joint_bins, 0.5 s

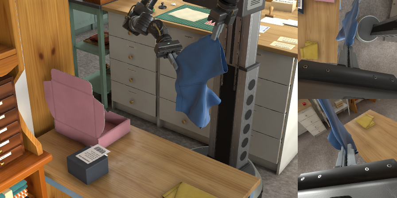R joints 31 19 -54 114 -45 -33 53, 436 80 310, 27 82 -50, 95 -31 1, 3. L joints 125 53 -116 123 -63 25 74, 443 275 498, 0 -30 -95, -100 -1 0, 3. Torso joints 932. Base. Camera 1751 1280 1109, -61 -64 -47, -72 69 0

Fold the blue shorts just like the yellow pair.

128 128 128 128 128 128 128 0 128 127 128 128 128 128 128 0 128 128 128 193
